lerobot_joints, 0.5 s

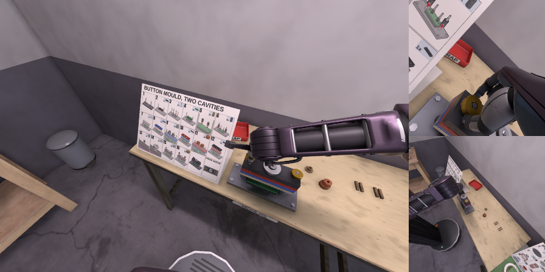R joints 112 17 -119 120 -122 69 -68, 462 17 149, 1 1 -100, 100 2 1, 16, tips 12 20 104, 13 58 105, 6 38 53, -8 35 47, -18 35 43. Torso joints 680. Base. Camera 124 33 562, 63 30 -72, 43 -90 0
{"j1.pos": 112.0, "j2.pos": 16.9, "j3.pos": -119.4, "j4.pos": 120.0, "j5.pos": -121.8, "j6.pos": 69.3, "j7.pos": -67.7, "grip.pos": 19, "thumb_x.pos": 12.1, "thumb_y.pos": 19.8, "thumb_z.pos": 104.1, "index_x.pos": 13.4, "index_y.pos": 58.2, "index_z.pos": 105.5, "middle_x.pos": 5.5, "middle_y.pos": 37.5, "middle_z.pos": 53.0, "ring_x.pos": -8.1, "ring_y.pos": 35.3, "ring_z.pos": 47.2, "little_x.pos": -18.2, "little_y.pos": 34.8, "little_z.pos": 43.2, "t1.pos": 680.2, "forward.pos": 0.0, "left.pos": 0.0, "turn_left.pos": 0.0}

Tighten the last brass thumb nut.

{"j1.pos": 118.2, "j2.pos": 3.4, "j3.pos": -125.2, "j4.pos": 112.1, "j5.pos": -103.4, "j6.pos": 75.4, "j7.pos": -43.2, "grip.pos": 0, "thumb_x.pos": 13.5, "thumb_y.pos": 34.5, "thumb_z.pos": 101.1, "index_x.pos": 15.1, "index_y.pos": 42.5, "index_z.pos": 101.2, "middle_x.pos": 5.5, "middle_y.pos": 37.1, "middle_z.pos": 53.6, "ring_x.pos": -8.2, "ring_y.pos": 35.0, "ring_z.pos": 47.3, "little_x.pos": -17.9, "little_y.pos": 34.9, "little_z.pos": 43.3, "t1.pos": 679.8, "forward.pos": 0.1, "left.pos": 0.1, "turn_left.pos": 0.0}
